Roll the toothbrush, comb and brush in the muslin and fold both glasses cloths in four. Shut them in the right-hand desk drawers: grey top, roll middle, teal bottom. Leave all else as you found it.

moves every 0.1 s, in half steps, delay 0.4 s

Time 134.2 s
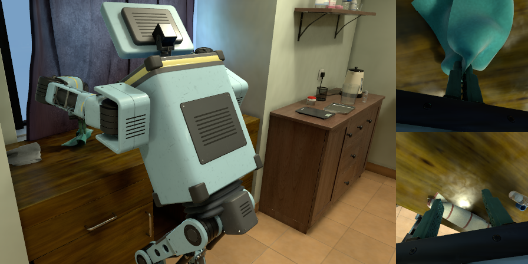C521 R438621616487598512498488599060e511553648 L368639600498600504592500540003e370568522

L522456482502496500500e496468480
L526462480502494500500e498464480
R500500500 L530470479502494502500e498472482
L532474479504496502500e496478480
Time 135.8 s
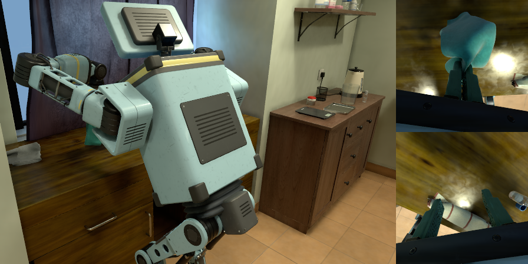C521 R438621616487598512498488599060e511553648 L393613582492599512585500553003e366548504

hold
hold
hold
hold
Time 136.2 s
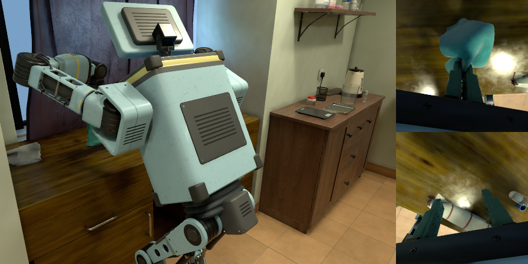C521 R438621616487598512498488599060e511553648 L393613581493599512585500553003e366548504

hold
hold
hold
hold
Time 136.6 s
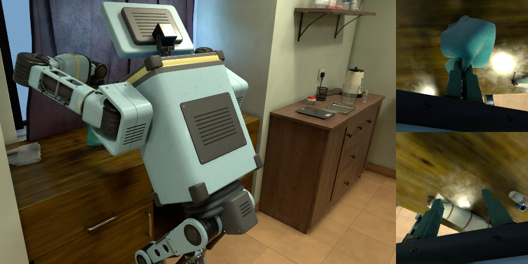C521 R438621616487598512498488599060e511553648 L393613581493599512585500553003e366548504

hold
hold
hold
hold
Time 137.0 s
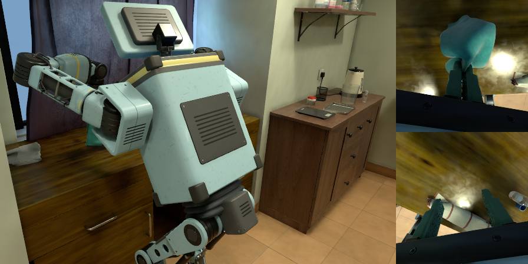C521 R438621616487598512498488599060e511553648 L393613581493599512585500553003e366548504

hold
hold
R486506495495492510510 L500494500500500500490e504488498
R473512492490482521500 L500488500502500500500e504486496
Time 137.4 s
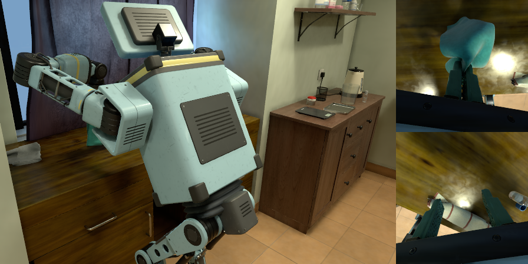C521 R438621616487598512498488599060e511553648 L393613581493599512585500553003e366548504

R469516491488478525500 L500486502e502492496
R467514491488478525500 L500488502502498502500
R465514489488480527500 L498488500502498502500
R465512489488480527500 L498488500504500502500
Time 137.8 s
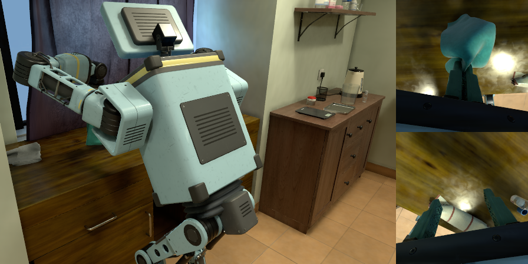C521 R435622615480598508492491599070e512555649 L392612581493599512585500552003e367547504

R467514491488480525500 L498488500
R467512491488478525500 L500488500502500502500
R467512489488478527500 L500488500
R467512487488480527500 L500490502502500502500
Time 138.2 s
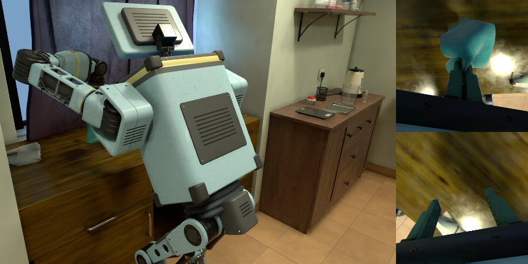C521 R427626612459591492476497597070e517563651 L392609582491599514585500553003e367546503

R469514489488480525500 L500488502
R469512489488478525500e508532503 L500488500504500500500
R469512489486478525500e502536500 L498488500
R471510489488480523500e502538500 L498490500502500502500
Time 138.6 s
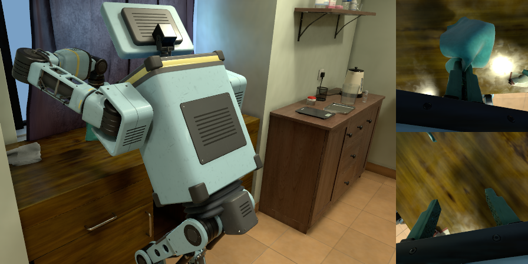C521 R420628610445581477461500592070e520571652 L392607582490598515585501553003e367545503

R482506494493488515500e502522500
Re502510500
L500498500
hold
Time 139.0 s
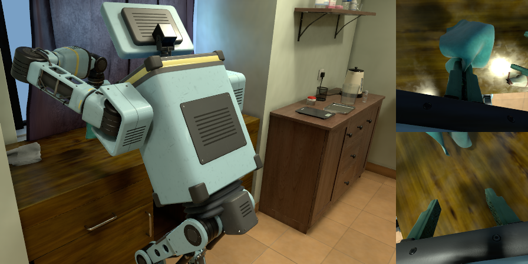C521 R414630608438569463449501586070e520579652 L392604582489598517585500552003e367543501

hold
L500500500
hold
hold
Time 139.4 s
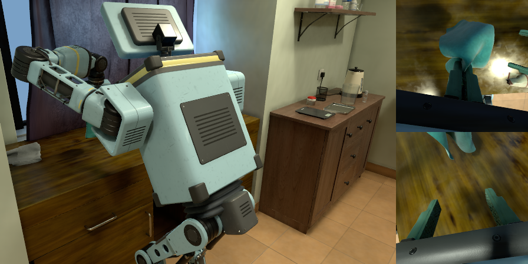C521 R413631608437567461447500585070e521580652 L392604582489598517585501552003e368543502

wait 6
R478504480495492508460
R457508460491484513460
R450512453489480515460
R448508457489480515474
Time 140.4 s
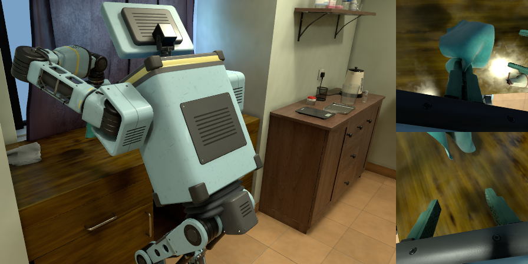C521 R414631608437567461447500585070e521580652 L392604582489598517585501552003e368543502

R450506457487480515500
R451506460489482513500e452550478
R459512468493488509500e458532480
R466514475498496504500
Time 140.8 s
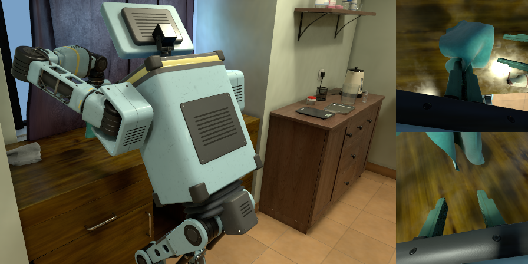C521 R405632600437559449438500578033e511590650 L392604582489598517585501552003e368543502

R474518476
R478520476
R480520478
R480518480
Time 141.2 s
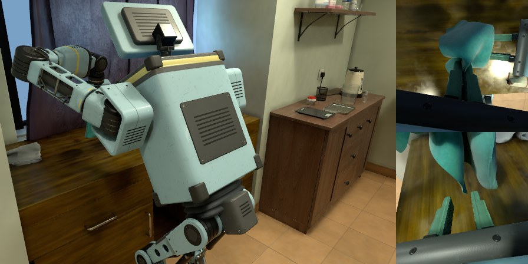C521 R394635592439550439429500571028e502597646 L392604582489598517585501552003e368543502

R487510489
R494504495
hold
hold
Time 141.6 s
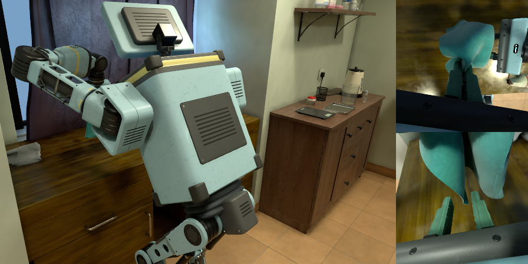C521 R390638587439550439430500571028e497600643 L392604582489598517585501552003e368543502

hold
hold
hold
R500500500500500500471
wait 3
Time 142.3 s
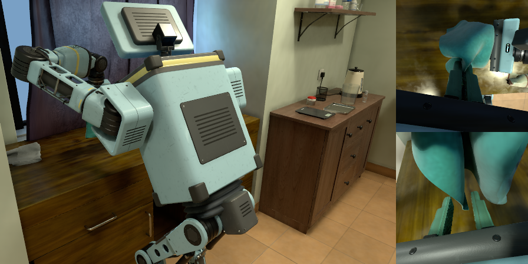C521 R389639586439550439430500571028e496600643 L392604582489598517585501552003e368543502

hold
hold
hold
hold
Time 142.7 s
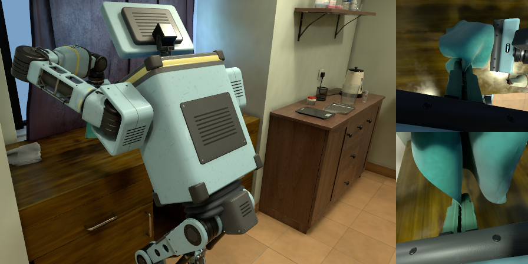C521 R389639586439550439430500571002e496600643 L392604582489598517585501552003e368543502

R517488516502502498500 L498502500500504500500
R531478531502504496500 L498502500500508500500
R541472540504504496500e542466526 L498502500500510500500
R543474538504502496500e540468522 L498502500500512500500
R543474538504502496500e544470520 L498502498500512500500
R543474540502502496500 L498502498500512500500
R543476540503504494500 L498504498500512500500
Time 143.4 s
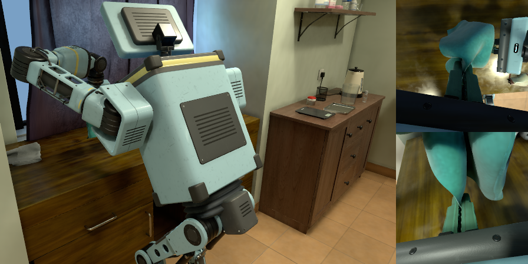C521 R395636592438552442431500573002e502596646 L392605582490598518588501548003e367544501

R537470539505504494500 L496502500500512500500
R530464529507506493500 L496502500502514500500
R524454520507510493500 L496502500504516500500
R521450514507512491500e518446506 L496504498504516500500
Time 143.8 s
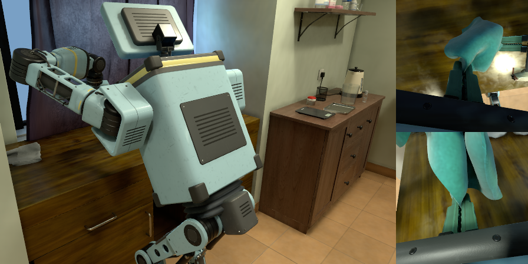C521 R403631599438555444433500574002e512590650 L391605581491598518591500541003e366546500

R521450516507512491500e516444503 L496504496502518502500
R521450516507512491500e514448501 L494502497502518502500
R521450516507512491500e520452502 L492504497504518500500
R521448518507512491500 L494502497504518500500
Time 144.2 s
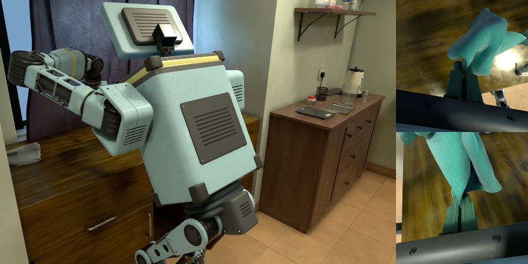C521 R409621605438562451438500579002e518581652 L391606581494597522596500529003e365547498

R519454516507510491500 L494502495502516502500
R511468513505506494500 L494500495500510502500
hold
R503498506
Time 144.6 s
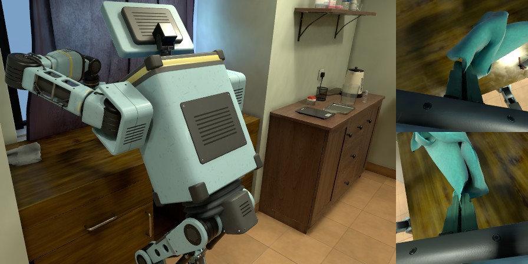C521 R413611608439568459444500583002e521571652 L390606581496597525598499518003e363549495

hold
hold
hold
hold
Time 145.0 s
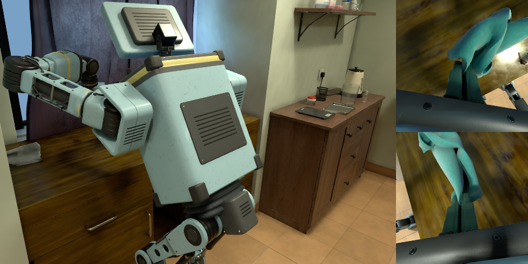C521 R415606609440571463447500585002e521568652 L390606581498596527599499511003e363550494

hold
hold
hold
hold
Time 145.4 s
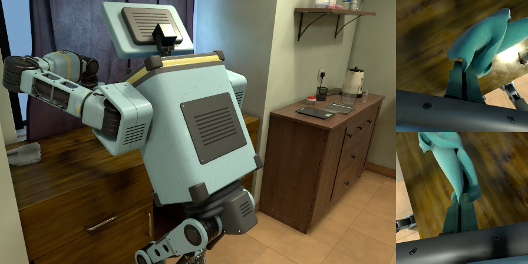C521 R415606609440571463447500585002e522568652 L390606581498596527599499511003e363550494

R502494504 L494500495498498504540
R500490502 L492496495498498504540
R498486502 L492494495496500502540
R496488496 L498490502498500500540
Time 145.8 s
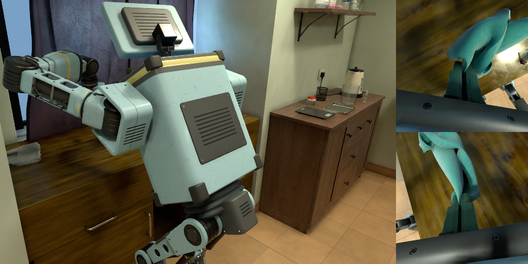C521 R415606609440571463447500585002e522568652 L390606581498596527599499511003e363550494

R494488495 L498490504
R494490495 L498490504
R496490496 L498492502
R496490496 L500492502
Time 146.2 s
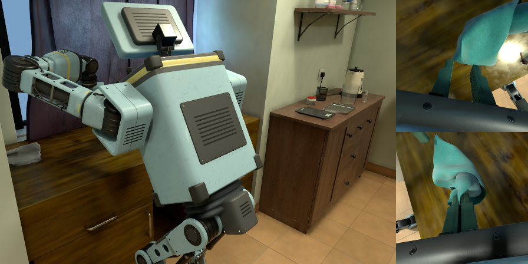C521 R415604609440571463447500585002e521567652 L389605581497597525599500511042e363549494

L500494502
R500498498
hold
hold
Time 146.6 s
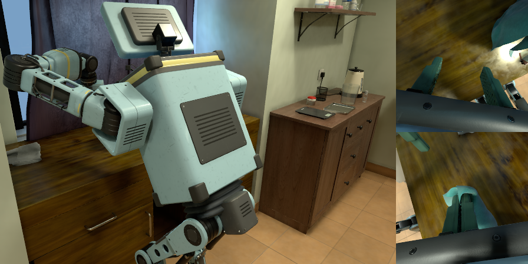C521 R414602608440571463447500585002e520566652 L388603581497597526599500512060e363549494

hold
hold
hold
hold
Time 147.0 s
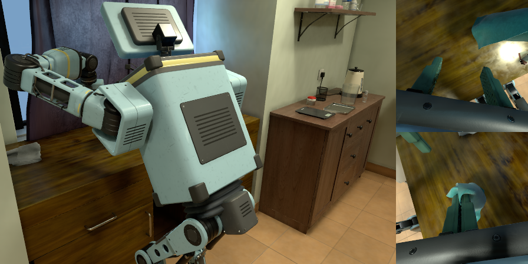C521 R414601608440571463447500585002e520566652 L388603581497597525599500512060e363549495

hold
hold
hold
hold
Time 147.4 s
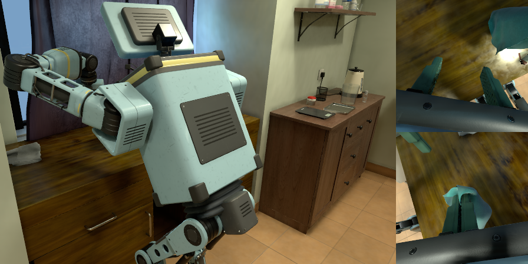C521 R414601608440571463447500585002e520566652 L388603581497597526599500512060e363549495

hold
hold
hold
hold
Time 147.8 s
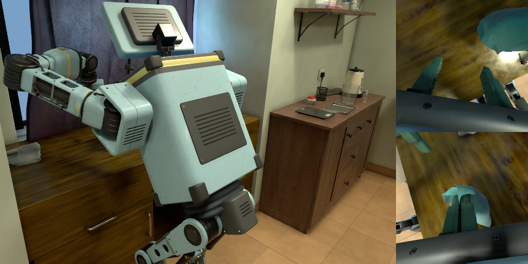C521 R414601608440571463447500585002e520566652 L388603581497597526599500512060e363549495

hold
hold
hold
hold
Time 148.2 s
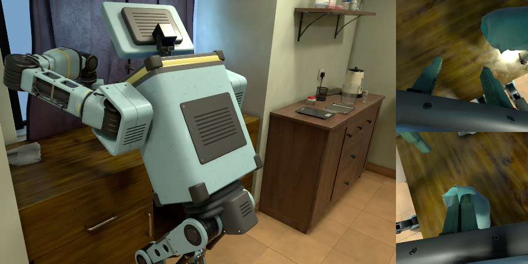C521 R414601608440571463447500585002e520566652 L388603581497597526599500512060e363549495

hold
hold
hold
hold
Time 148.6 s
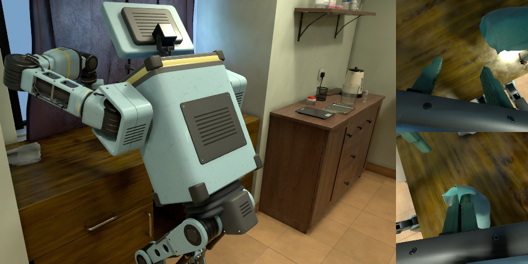C521 R414601608440571463447500585002e520566652 L388603581497597526599500512060e363549495

hold
hold
hold
hold
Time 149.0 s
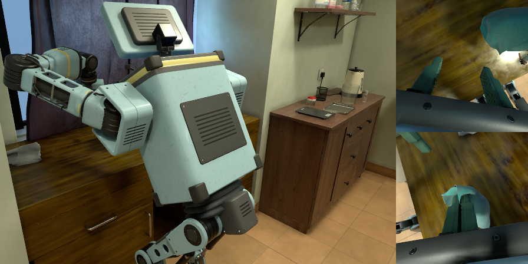C521 R414601608440571463447500585002e520566652 L388603581497597526599500512060e363549495

hold
hold
hold
hold
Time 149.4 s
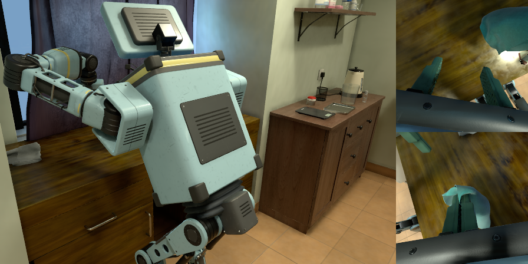C521 R414601608440571463447500585002e520566652 L388603581497597526599500512060e363549495

hold
hold
hold
hold
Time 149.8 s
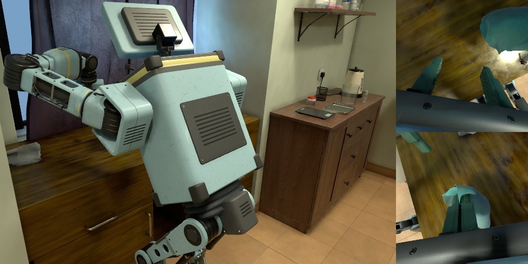C521 R414601608440571463447500585002e520566652 L388603581497597526599500512060e363549495

hold
hold
hold
hold
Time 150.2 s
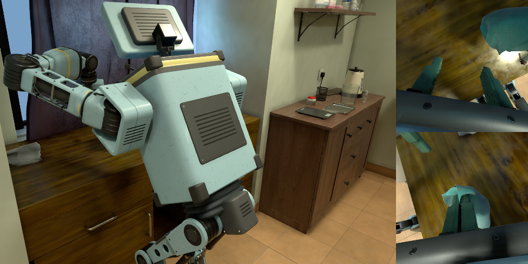C521 R414601608440571463447500585002e520566652 L388603581497597526599500512060e363549495

hold
hold
hold
hold
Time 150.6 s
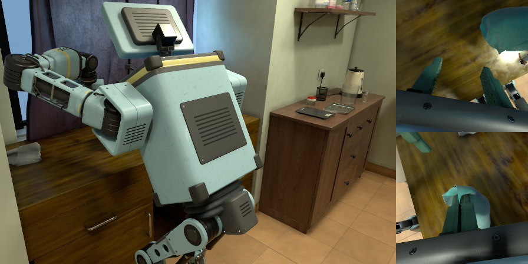C521 R414601608440571463447500585002e520566652 L388603581497597526599500512060e363549495

R500498502 L502500500
R505486512500502500500 L515504509508502501500e502496500
R510472523500504500500 L528508519514504501500
R514464527500504500500 L536510519518506502500
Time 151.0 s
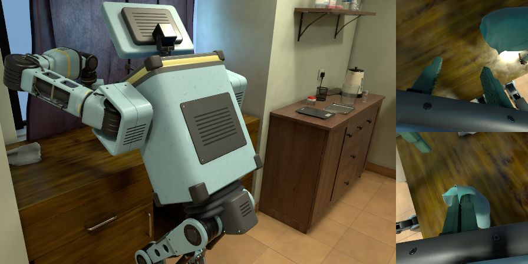C521 R414601608440571463447500585002e520566652 L388603581497597526599500512060e363549495

R514464527500504500500e518482498 L538510519518506502500
R512466527500504500500 L536510521518506502500
R512464525500504500500 L536510523518506502500
R514462527500504500500 L538510523518506500500
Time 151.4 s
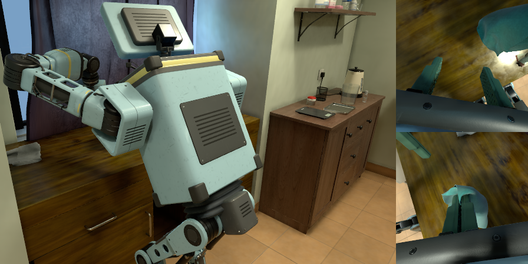C521 R415597612439571464449500586002e523565652 L393604584497594534600500509060e364549495

R514464527500504500500 L538510521518508500500e501502510
R515468529 L538508519524510500500e498510504
R517472536500504500500 L538508519528512498500e492520497
R517474538 L539510517530516499500
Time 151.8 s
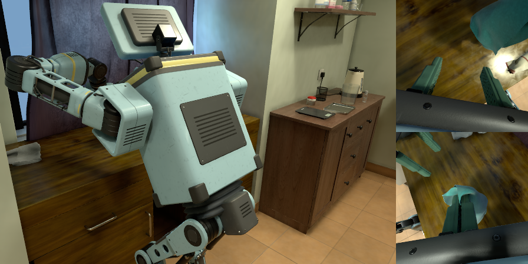C521 R418590617438571465451500587002e527562651 L400606589497590544600500505060e363551497

R515472537500504500500 L541506518532516499500
R517472538 L541506516532516497500
R517474536500504500500 L539504515528514496500
R510484521 L525504510518508500500
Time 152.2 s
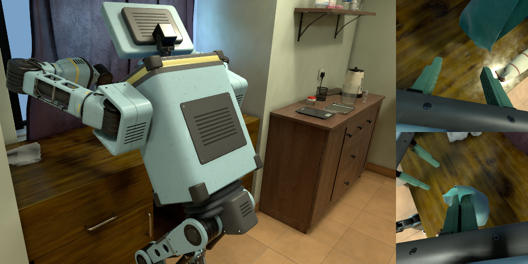C521 R422582625437571467453500588002e531560651 L410608593503578562600500496060e362554498

hold
R500500500 L500500500502502500500
hold
hold
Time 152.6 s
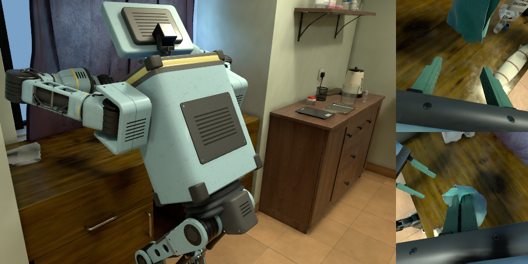C521 R425578631437571468455500590002e534560651 L417609596510566575599500487060e360563498

hold
hold
hold
hold
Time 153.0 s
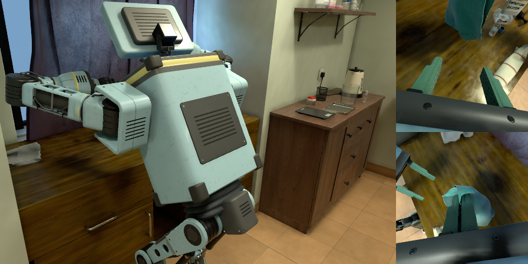C521 R425577631437571468455500590002e534560651 L417609596511564576599500485060e360563497

hold
hold
hold
hold
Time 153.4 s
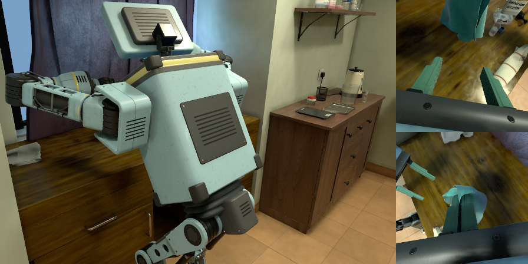C521 R425577631437571468455500590002e534560651 L417609596511564576599500486060e360563497

hold
hold
hold
hold
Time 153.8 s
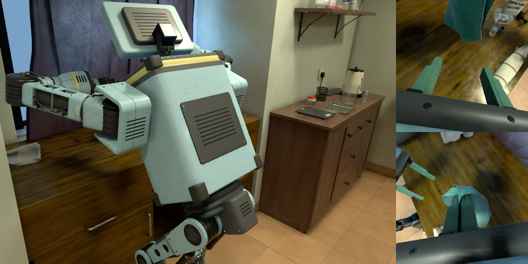C521 R425577631437571468455500590002e534560651 L417609596511564576599500486060e360563497

hold
hold
hold
hold
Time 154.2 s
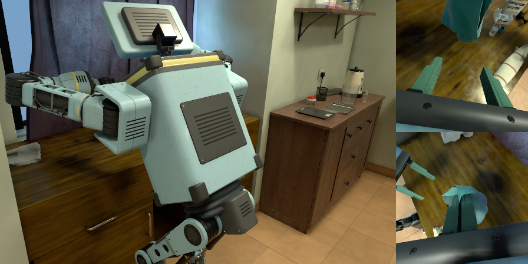C521 R425577631437571468455500590002e534560651 L417609596511564576599500486060e360563497

hold
hold
hold
hold
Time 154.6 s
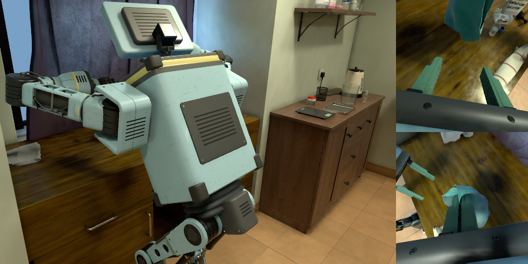C521 R425577631437571468455500590002e534560651 L417609596511564576599500486060e360563497

hold
hold
hold
hold
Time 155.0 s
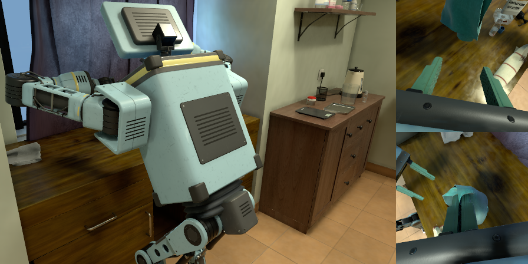C521 R425577631437571468455500590002e534560651 L417609596511564576599500486060e360563497

hold
hold
hold
hold
